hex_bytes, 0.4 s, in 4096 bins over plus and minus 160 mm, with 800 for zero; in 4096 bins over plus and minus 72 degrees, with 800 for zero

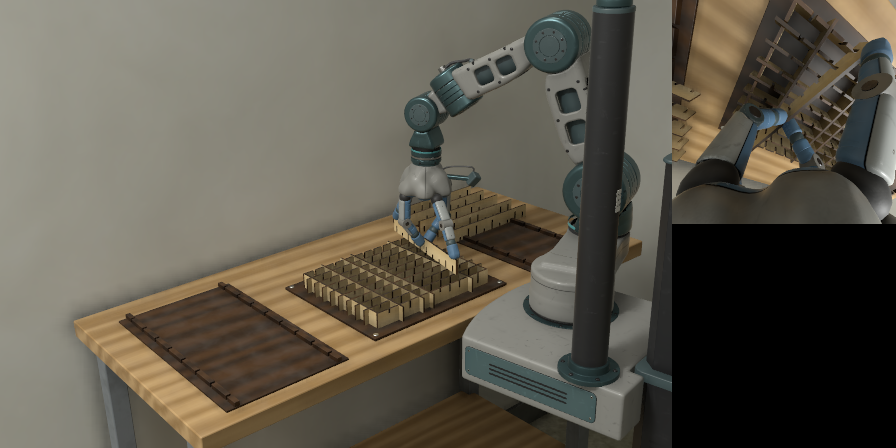R 148 697 1650, -3 100 -1, -91 -3 -41, 0, tips 0 -7 156, 116 0 145, 0 9 157, -117 0 144. Base. Camera 776, -2 37 93, 100 4 0

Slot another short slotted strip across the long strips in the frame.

8889CB84A7FB80D6C9FF3800800800800800800800800800800800800800800800
